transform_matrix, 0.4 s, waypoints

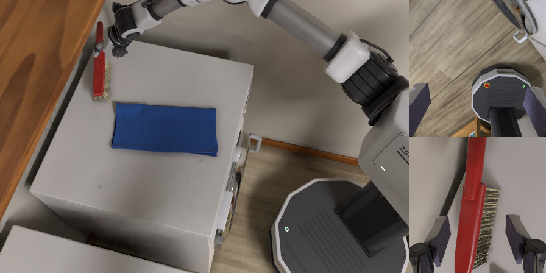R 532 -814 112, 30 -41 -86, -88 23 -42, 61. L 680 247 209, 0 0 -100, 0 -100 0, 96. Camera 667 10 1139, -22 -37 -90, -86 51 0
right matrix: -0.368 -0.879 0.302 0.532 -0.882 0.227 -0.413 -0.814 0.295 -0.418 -0.859 0.112; gripper: 0.061
left matrix: 1.000 -0.001 -0.001 0.680 -0.001 -1.000 0.000 0.247 -0.001 0.000 -1.000 0.209; gripper: 0.096

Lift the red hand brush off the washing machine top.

right matrix: -0.583 -0.751 0.309 0.511 -0.755 0.360 -0.548 -0.867 0.300 -0.553 -0.777 0.105
left matrix: 1.000 -0.001 -0.001 0.680 -0.001 -1.000 0.001 0.247 -0.001 -0.001 -1.000 0.209
